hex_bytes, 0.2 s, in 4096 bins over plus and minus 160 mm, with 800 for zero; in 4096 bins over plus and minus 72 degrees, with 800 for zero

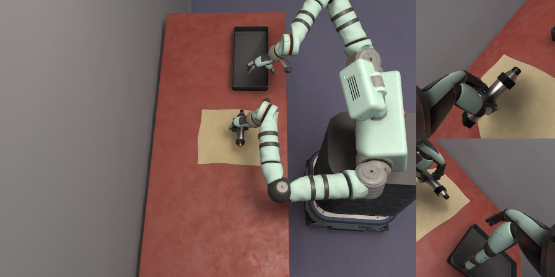R 92 1553 937, 0 100 0, -100 0 8, 81, tips 13 -10 103, 18 89 104, 3 90 105. L 2 1636 729, 0 100 0, 100 0 -9, 24, tips 13 -21 104, 17 -57 105, 3 -57 105. Base. Camera 2528, -7 92 39, 100 8 0

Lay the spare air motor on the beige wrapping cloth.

8027F67FA8008008000008008008008008008008008008007FE8097FA800800800E3B800800800800800800800800800800800800
